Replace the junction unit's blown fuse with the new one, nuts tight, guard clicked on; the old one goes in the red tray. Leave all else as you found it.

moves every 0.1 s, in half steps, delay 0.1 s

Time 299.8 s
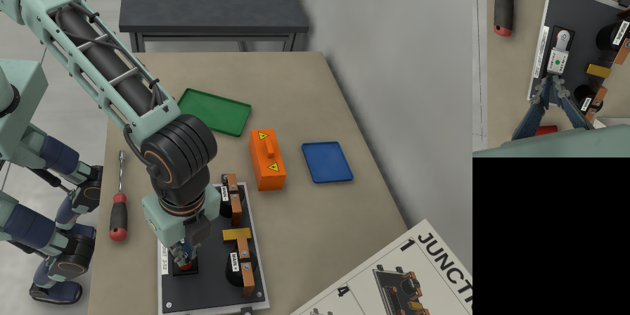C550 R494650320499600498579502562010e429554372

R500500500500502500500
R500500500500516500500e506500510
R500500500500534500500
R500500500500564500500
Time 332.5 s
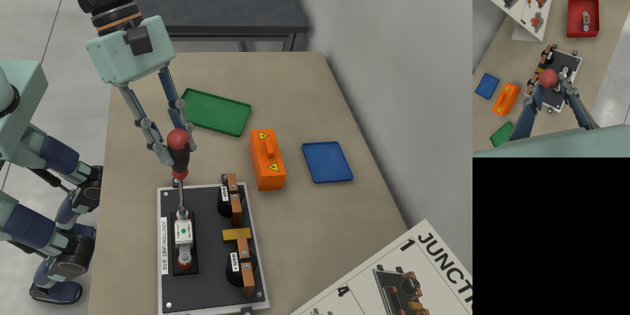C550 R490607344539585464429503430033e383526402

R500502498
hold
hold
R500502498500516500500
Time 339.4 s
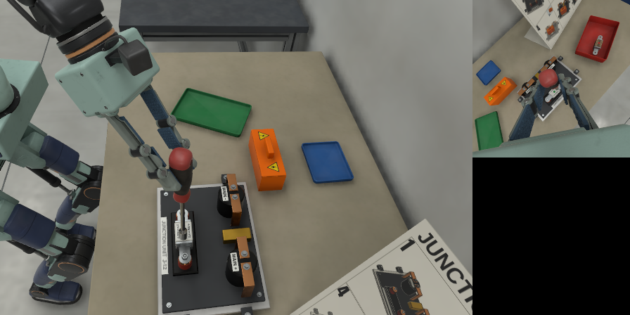C550 R491601329550584478462499408033e387526398

R500500484498468501500
R502500482498468501500
R502500482498468500500
R500500482498468500500
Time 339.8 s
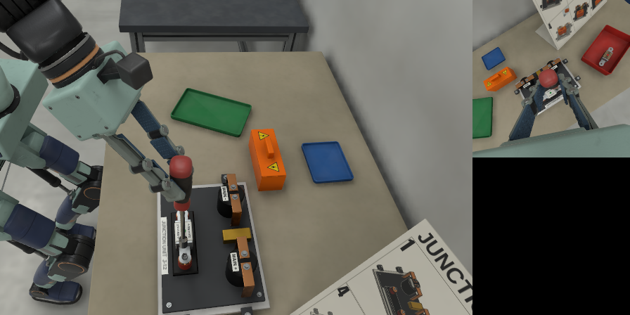C550 R492601325554584492488498401033e391528392

R500500482498472500500
R500508490498482500500
R499516498
R500516502500500500500
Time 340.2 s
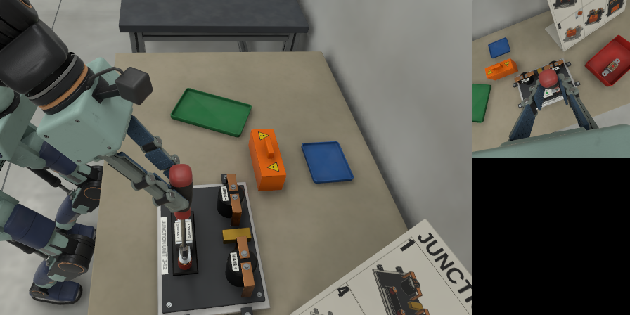C550 R492602322555584499502497400033e394529388

R500514500
R500510500
hold
hold
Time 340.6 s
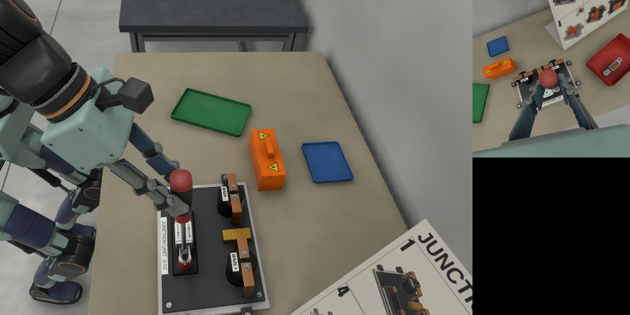C550 R492605322555584499502497400033e394530388

R500500502
R499502504
hold
R500502500
hold
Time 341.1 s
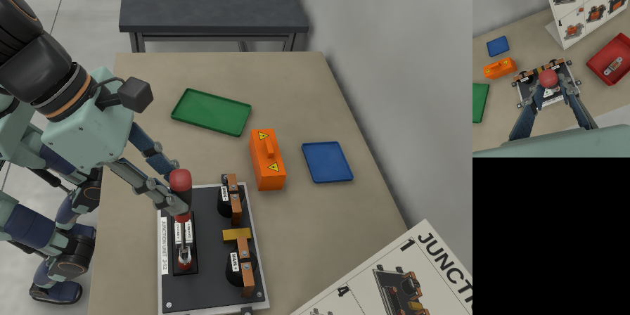C550 R491605323555584498502497400033e394529388

R500504498500502500500
R500504498500504500500
R500504498500504500500
R500504498500504500500
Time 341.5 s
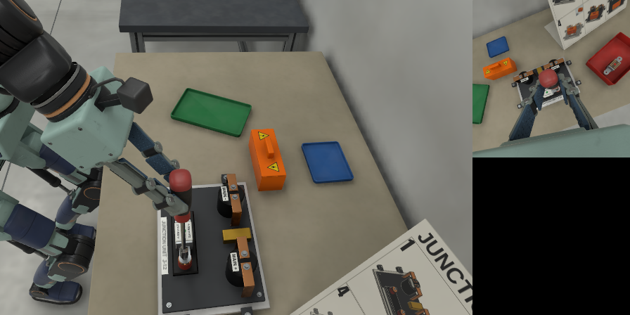C550 R491605323555584498500497400033e394529388

R500504498500506500500
R500504498500506500500
R500504498500506500500
R500504498500506500500
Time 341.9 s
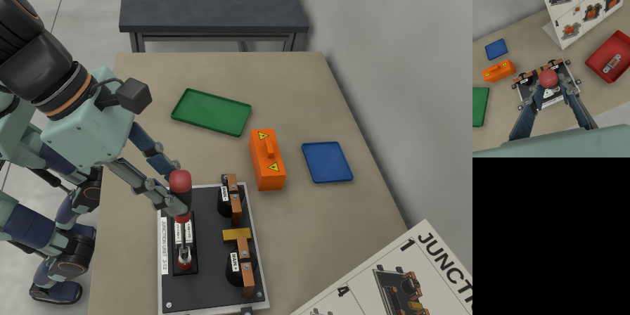C550 R492605322555584496497498400033e393529389

R500504498500506500500
hold
hold
hold
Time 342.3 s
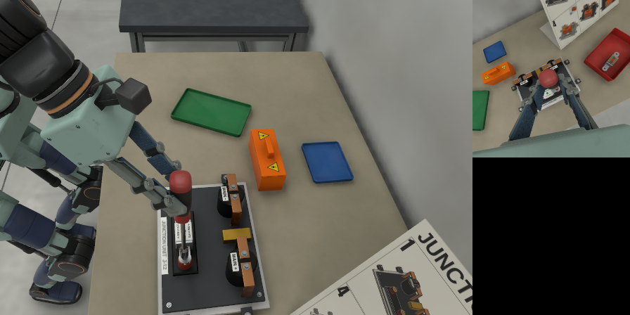C550 R492605322555584495493499400033e393529389

R500504498500498502500
R500504498498496501500
R500502498498496500500
R501504496
R501504496500502500500
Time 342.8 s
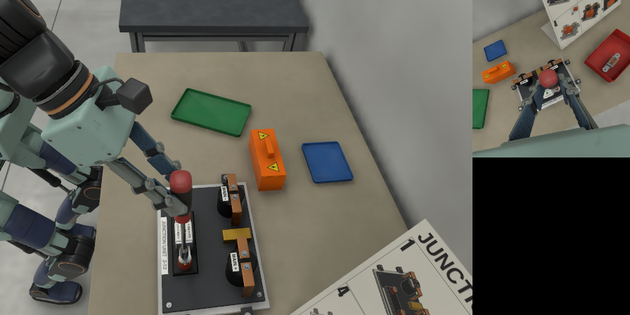C550 R492605322555584496495498400033e394529389

hold
hold
R500504498500498502500
R499500498500494502500
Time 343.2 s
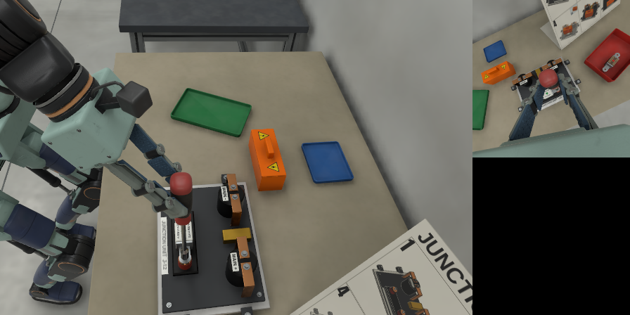C550 R492606322555584496494499400033e394529389

R499498496500492502500
R499498496500494500500
hold
hold
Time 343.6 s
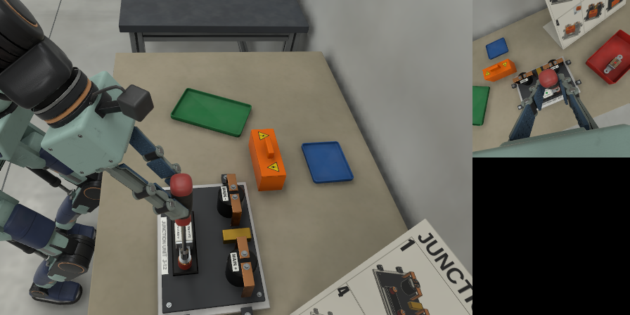C550 R492606321555584499499500400033e395530387

R501502496500500502500
R499502494504502501500
R499504494504502501500
R499502498
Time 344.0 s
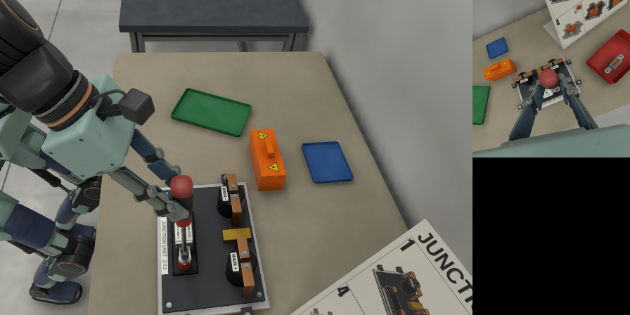C550 R492606321554584500499501400033e396530386

R500504498
R500504498501500502500
hold
hold
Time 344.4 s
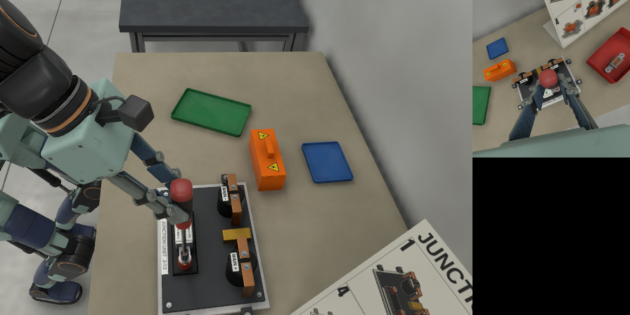C550 R492607320554584501498502400033e397531385

hold
R498500500500512500500
R500500502500524500500
R500498502500528500500
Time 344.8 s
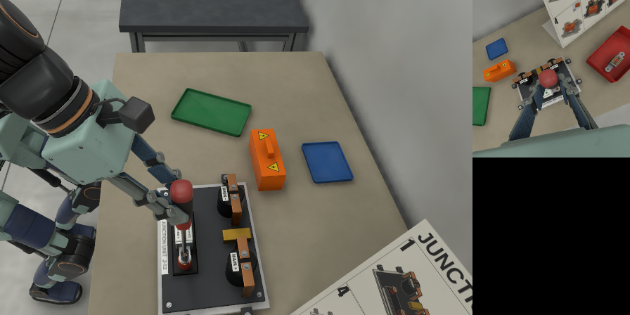C550 R492607320554584499495503400033e396531386

R500498502500526500500
R500498502500526500500
R500498502500528500500
R502498500500528500500
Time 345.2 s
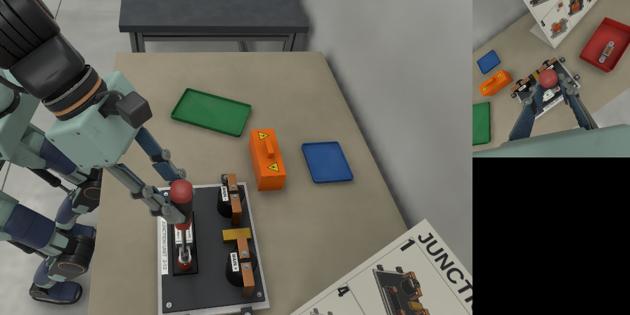C550 R492607321552584487472502404033e394529392

R500498500500528500500
R500498500500528500500
R500498502500528500500
R500498502500528500500
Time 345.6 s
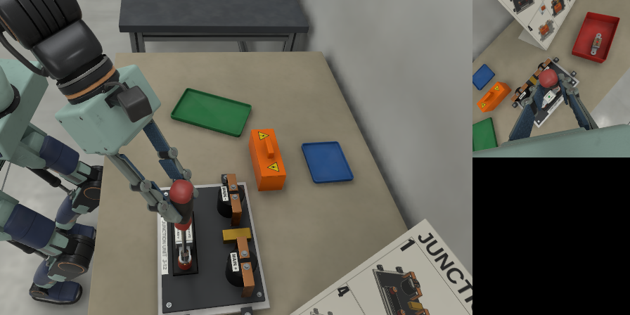C550 R493607321549584478455503411033e394528394

R500498502500528500500
R500498500500528500500
R500498500500530500500
R500498500500530500500
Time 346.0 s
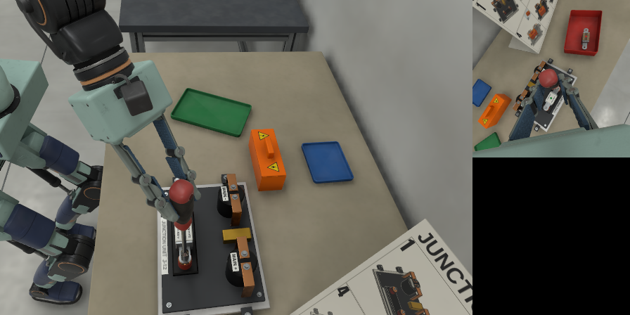C550 R493607321543584468438502422033e394528397

R500498500500528500500
R500498500500518500500
R498498500
hold
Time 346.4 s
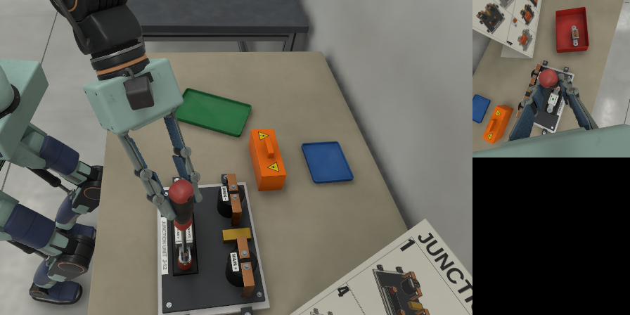C550 R493607322537585461425502434033e397529398

hold
R500498500500514502500
R500498500500526502500
R500498502498530501500
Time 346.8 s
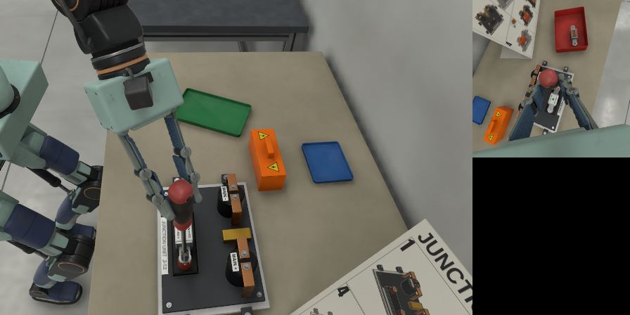C550 R493607321536585460423503436033e397529399

R500498500498530500500
R500498500500532500500
R500498500500530500500
R500498500500520500500
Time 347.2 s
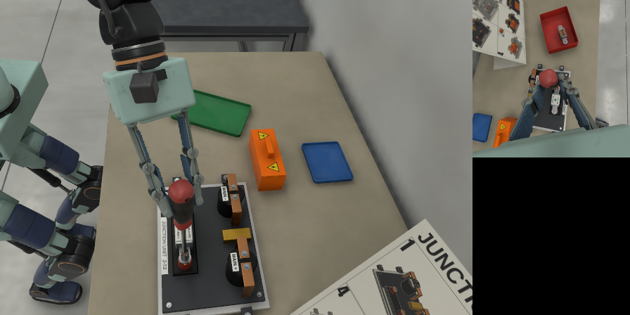C550 R494607322527585454411502454033e402530401

hold
hold
R498498500500514500500
R500498500500524500500e530510513
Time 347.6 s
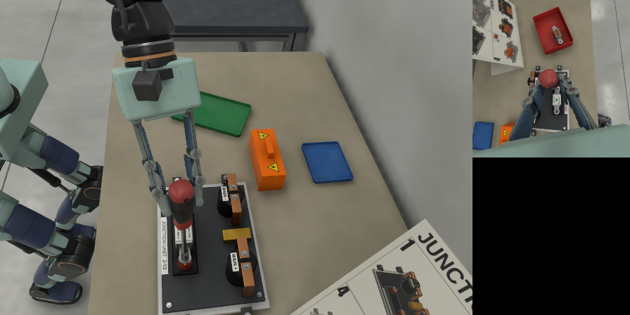C550 R494607322523585452408502460033e404531401

R500498500500526502500
R500498500498526501500
R498498500498518500500
hold
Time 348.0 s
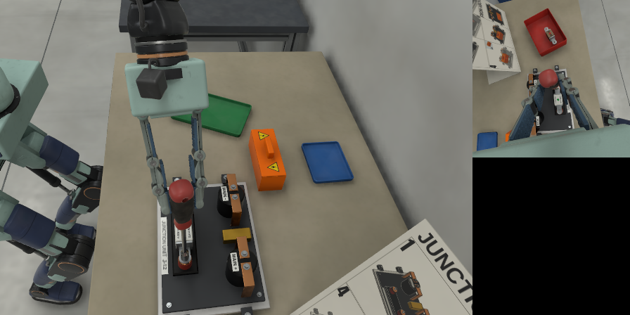C550 R494607322516585449403502474033e410533403

hold
R499498498500512500500
R500498498500520500500
R500498500498522500500
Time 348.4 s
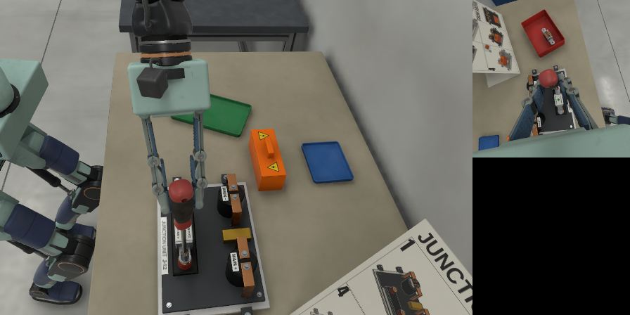C550 R494607322514585449403502478033e411534404

R498498500498520500500
R499498498500514500500
hold
hold
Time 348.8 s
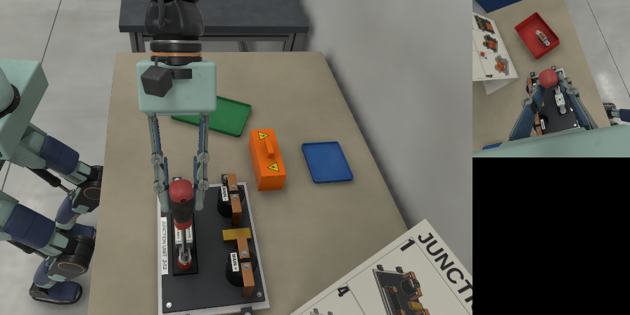C550 R494607322508585448401502487033e415536404

R497498497498500500500
R497496497498494500500
R497494497
R499490498498496501500
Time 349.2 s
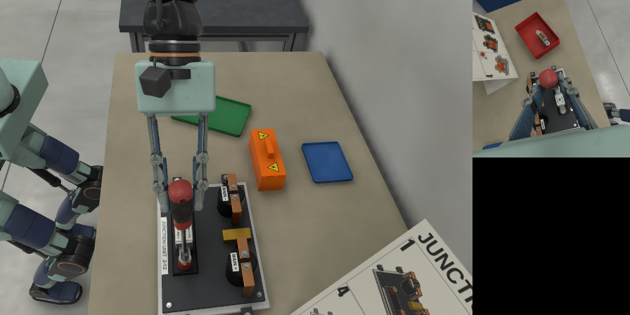C550 R494607322510585448401503486033e414535404

R500480500
R498468500498500501500
R498470501
R503478503
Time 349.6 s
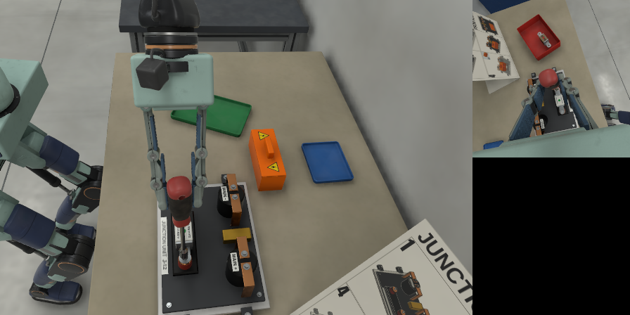C550 R494603321510584447401502485033e413534404

R501486502
hold
hold
hold
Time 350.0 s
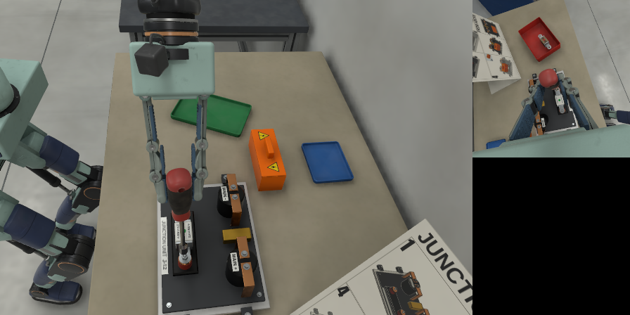C550 R494600321510584447401502485033e412534404

R495490497508500500500
R490480491518500502500
R486480490520500503500
R487488495520498503500
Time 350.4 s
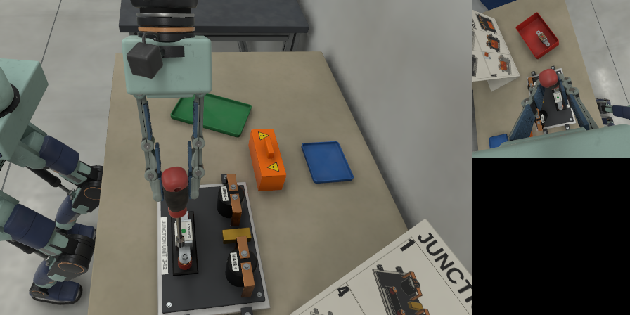C550 R492598320509589455401502485033e413535401

R483498494524500504500
R481508492528500504500
R479518493532500505500
R478522497530498505500
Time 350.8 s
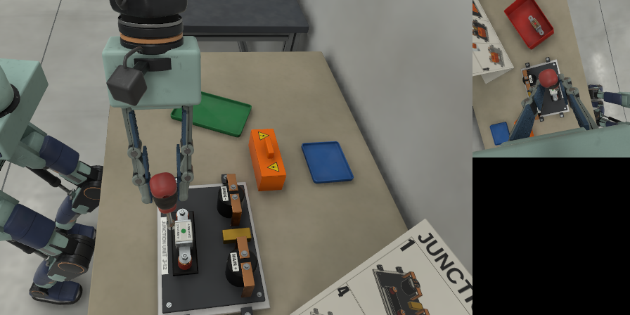C550 R488599319506597476401502485033e417538392

R477526501530498505500
R477528501530500505500
R477534503532500505500
R476536505532500505500
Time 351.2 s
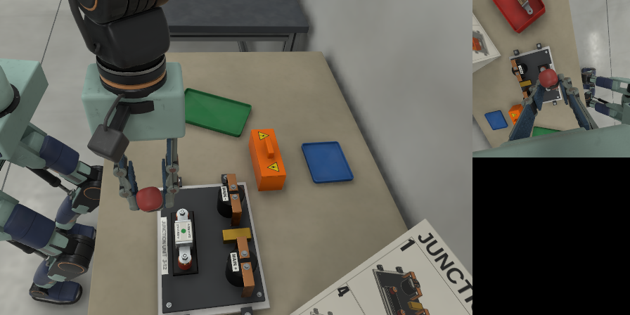C550 R484604319503600496401502484033e419541385

R478538507532500505500
R475542509532500505500
R475544509532500505500
R477544511530500505500
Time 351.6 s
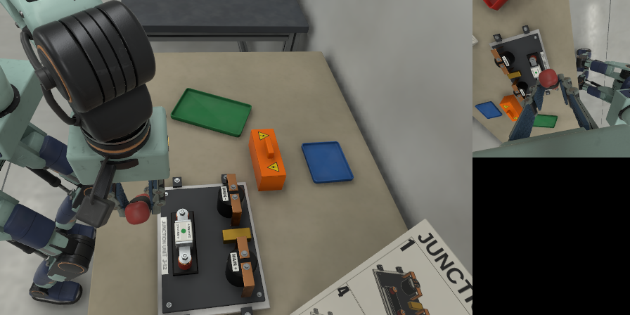C550 R478614321498597523401502485033e422548373

R476548513530498505500
R475550517532498505500
R475552517532500505500
R475554521532500505500
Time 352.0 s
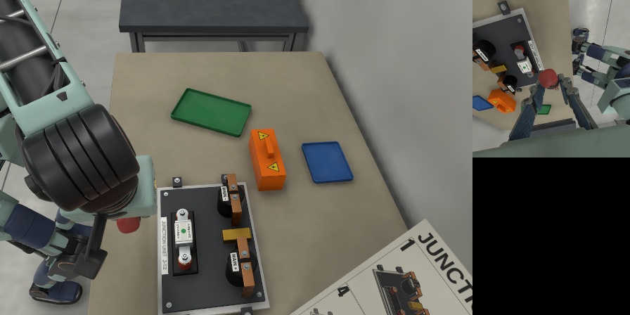C550 R473624324495591542401501484033e424553366

R474556523532500505500
R473558527532500505500
R474560531532500505500
R474558531530498505500
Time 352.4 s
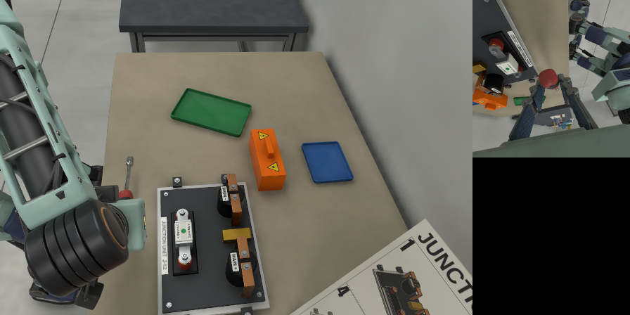C550 R467638330491576564401501484033e426563356

R477562529530498505500
R479564528530500505500
R482554524522500503500
R483544521512500503500
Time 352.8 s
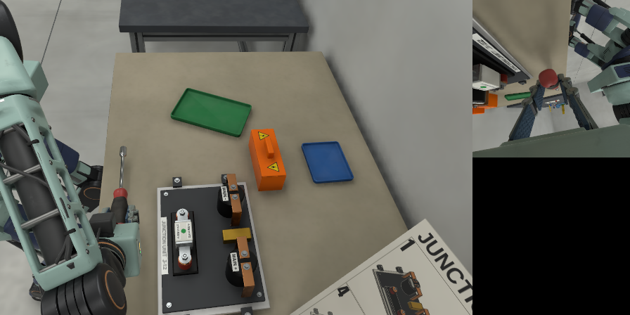C550 R463650336488562578401501484033e428570351

R489538514506500501500
R492538508504500501500
R495528503
R495518503502500500500
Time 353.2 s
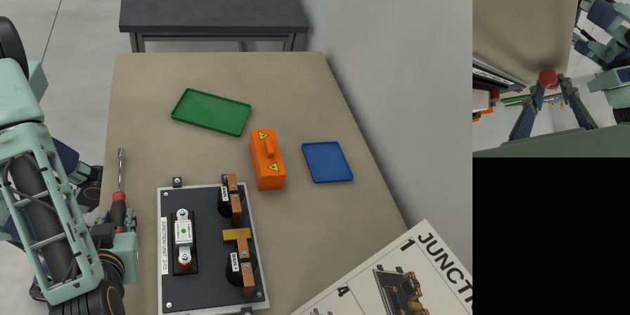C550 R460659339488558580401501484033e429575349

R498512501
R500510500
hold
hold
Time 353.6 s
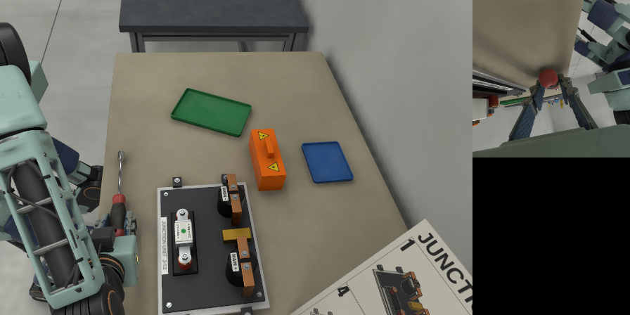C550 R460661339487558581401501484033e429577348

hold
R500500500
hold
hold
R500500500
hold
hold
R500500500500500500517
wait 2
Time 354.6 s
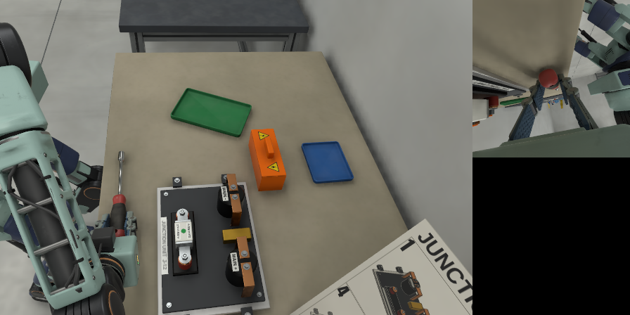C550 R460662339488558581401501484036e429577348

hold
hold
hold
R500478500498500500500
R502458500494500499500
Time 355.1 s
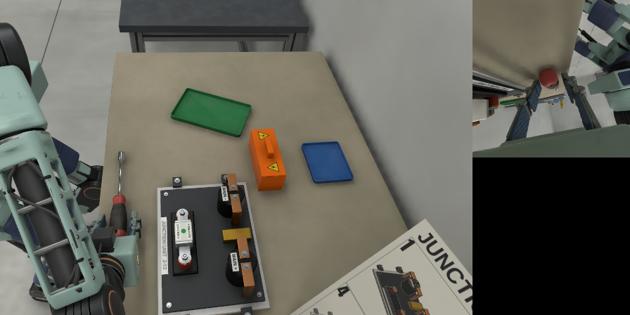C550 R460661339487558581401501484050e429577348

R509448504492500498500
R519452508492500498500
R533454516484500498500
R545456525474500496497
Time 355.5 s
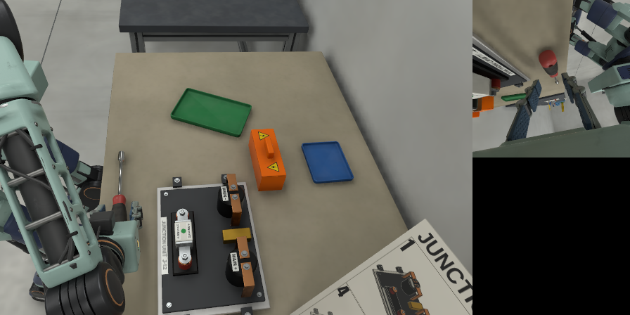C550 R463650340489563577401501484050e428566355

R558456534468500495500
R564458536468502495496
R565464536468502495500
R565470538468502495500
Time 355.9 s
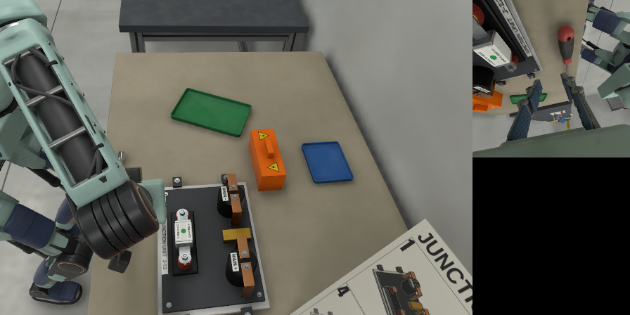C550 R474642346491578562401501484046e427556366

R565478540472502496500
R566484540478500497500
R569490539482500496500
R568494541482500496496
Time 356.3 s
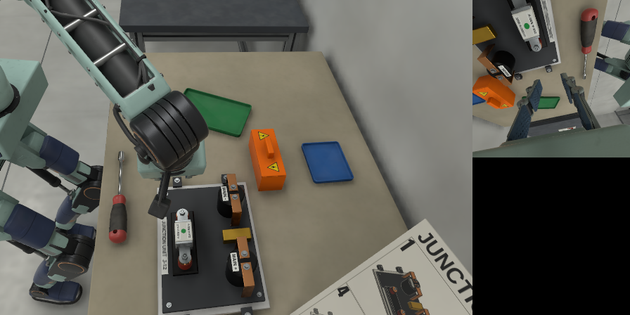C550 R490637356494590543401501485046e429550381

R566496540481502495500
R565498540481502495496
R566496540481500495500
R568496541482500496500
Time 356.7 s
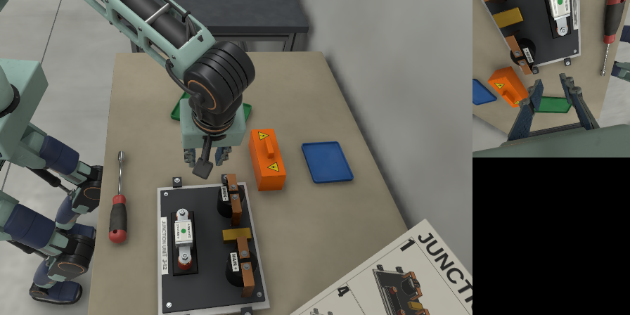C550 R503636364497595532401502485040e433551387

R570498543482502496500
R568498541481502495497
R566496540481500495500
R565496540481500495500
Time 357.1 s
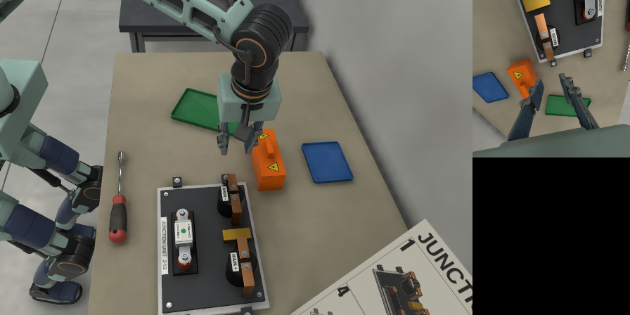C550 R520635374500599516401502486037e441557397

R561502537481500495500
R554508533482500496500
R539518526490502498500
R526526519496502499497
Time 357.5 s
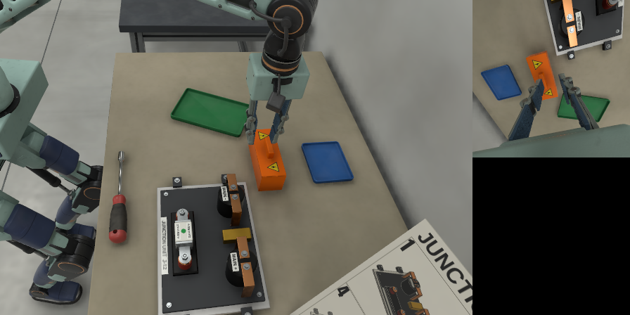C550 R531635381502600504401502485037e446564402

R518532510
R511534507
R505532505
R501528502
